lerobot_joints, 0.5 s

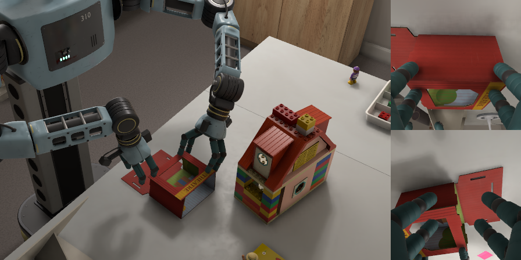R joints 80 41 -87 108 -94 77 78, 441 -78 119, 1 21 -98, -98 20 3, 50, tips 19 -29 131, 19 37 131, -19 31 131, -19 -30 131. L joints 81 42 -96 90 -74 56 41, 506 80 87, 1 -51 -86, 100 1 0, 84, tips 18 50 131, 19 -50 131, -19 -51 131, -19 50 131. Torso joints 636. Base. Camera 1145 -693 1111, -48 56 -67, 75 67 3
{"right_j1.pos": 79.6, "right_j2.pos": 40.6, "right_j3.pos": -86.9, "right_j4.pos": 107.7, "right_j5.pos": -94.4, "right_j6.pos": 77.4, "right_j7.pos": 78.2, "right_grip.pos": 44, "right_thumb_x.pos": 18.6, "right_thumb_y.pos": -28.9, "right_thumb_z.pos": 131.3, "right_index_x.pos": 18.6, "right_index_y.pos": 36.9, "right_index_z.pos": 131.4, "right_middle_x.pos": -18.6, "right_middle_y.pos": 30.7, "right_middle_z.pos": 131.1, "right_ring_x.pos": -18.6, "right_ring_y.pos": -30.4, "right_ring_z.pos": 131.1, "left_j1.pos": 80.5, "left_j2.pos": 42.1, "left_j3.pos": -95.9, "left_j4.pos": 90.2, "left_j5.pos": -73.9, "left_j6.pos": 55.8, "left_j7.pos": 40.6, "left_grip.pos": 76, "left_thumb_x.pos": 18.4, "left_thumb_y.pos": 50.5, "left_thumb_z.pos": 130.9, "left_index_x.pos": 18.6, "left_index_y.pos": -50.1, "left_index_z.pos": 131.0, "left_middle_x.pos": -18.6, "left_middle_y.pos": -50.6, "left_middle_z.pos": 131.3, "left_ring_x.pos": -18.6, "left_ring_y.pos": 49.5, "left_ring_z.pos": 131.0, "t1.pos": 635.8, "forward.pos": 0.0, "left.pos": 0.0, "turn_left.pos": 0.0}

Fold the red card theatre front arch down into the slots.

{"right_j1.pos": 82.4, "right_j2.pos": 26.2, "right_j3.pos": -88.5, "right_j4.pos": 90.2, "right_j5.pos": -89.0, "right_j6.pos": 87.9, "right_j7.pos": 67.2, "right_grip.pos": 29, "right_thumb_x.pos": 18.6, "right_thumb_y.pos": -19.3, "right_thumb_z.pos": 131.3, "right_index_x.pos": 18.6, "right_index_y.pos": 27.9, "right_index_z.pos": 131.4, "right_middle_x.pos": -18.6, "right_middle_y.pos": 21.7, "right_middle_z.pos": 131.1, "right_ring_x.pos": -18.6, "right_ring_y.pos": -21.4, "right_ring_z.pos": 131.2, "left_j1.pos": 80.2, "left_j2.pos": 41.7, "left_j3.pos": -96.4, "left_j4.pos": 89.9, "left_j5.pos": -74.6, "left_j6.pos": 55.5, "left_j7.pos": 40.8, "left_grip.pos": 76, "left_thumb_x.pos": 18.4, "left_thumb_y.pos": 50.2, "left_thumb_z.pos": 130.8, "left_index_x.pos": 18.6, "left_index_y.pos": -50.4, "left_index_z.pos": 131.0, "left_middle_x.pos": -18.6, "left_middle_y.pos": -52.6, "left_middle_z.pos": 130.3, "left_ring_x.pos": -18.6, "left_ring_y.pos": 53.5, "left_ring_z.pos": 130.3, "t1.pos": 635.3, "forward.pos": 0.0, "left.pos": 0.0, "turn_left.pos": 0.0}
